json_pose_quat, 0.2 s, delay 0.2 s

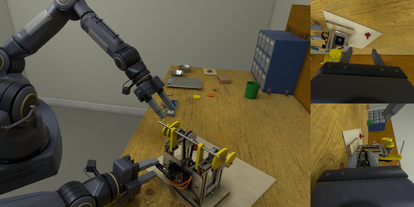R 360 -394 877, 97 16 -18, 17 3 98, 34. L 498 -261 961, 33 -62 -71, 88 48 0, 60. Camera 112 -786 1308, 49 75 -44, 84 -54 1
{"right": {"position": [0.360, -0.394, 0.877], "rotation": [0.416, 0.498, 0.583, 0.489], "gripper": 0.034}, "left": {"position": [0.498, -0.261, 0.961], "rotation": [0.328, 0.473, 0.794, -0.197], "gripper": 0.060}}

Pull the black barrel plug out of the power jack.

{"right": {"position": [0.323, -0.400, 0.892], "rotation": [0.403, 0.508, 0.597, 0.471], "gripper": 0.060}, "left": {"rotation": [0.329, 0.472, 0.794, -0.197]}}
